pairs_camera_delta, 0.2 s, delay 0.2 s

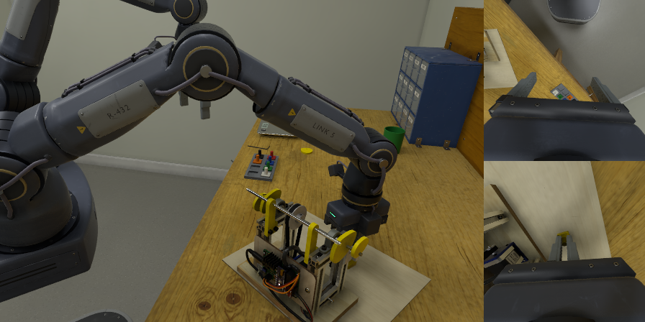R 214 184 671, -2 90 44, 92 -15 35, 9. L -117 -132 821, -2 90 44, -54 -38 75, 110. Camera 1308, 1 -90 -44

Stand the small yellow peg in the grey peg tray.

R: position x=-2 y=-42 z=-8 rotation rx=+0.4 ry=-4.0 rz=-2.1 grip=-9 | L: position x=-8 y=+5 z=+31 rotation rx=+5.9 ry=+1.4 rz=-7.7 grip=-40
